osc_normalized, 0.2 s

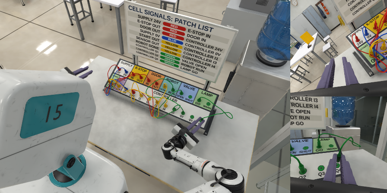R 617 -289 109, 94 -30 -14, -32 -94 -13, 11. L 594 411 178, 94 0 -34, -16 -89 -44, 23. Base. Camera 15 -272 981, 55 29 -79, 47 -88 0

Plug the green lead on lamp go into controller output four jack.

[0.007, 0.004, -0.016, 0.000, 0.000, 0.000, 1.00, 0.000, 0.000, 0.000, 0.000, 0.000, 0.000, 0.64, 0.000, 0.000, 0.000]
